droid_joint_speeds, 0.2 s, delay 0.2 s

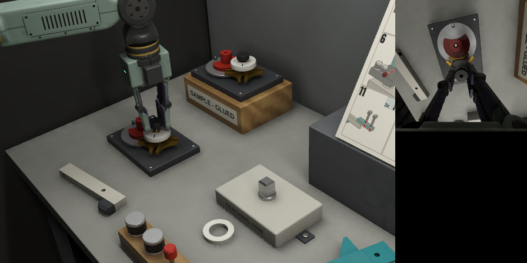R joints -61 104 87 103 76 90 -103, 713 69 85, -1 0 -100, 87 -49 0, 26. Torso joints 618. Base. Camera 12 -597 664, 66 52 -54, 57 -82 -10

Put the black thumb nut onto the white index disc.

[0.00, -0.12, -0.07, 0.02, 0.09, 0.09, 1.68, 0.85, 0.000, 0.000, 0.000, 0.00]
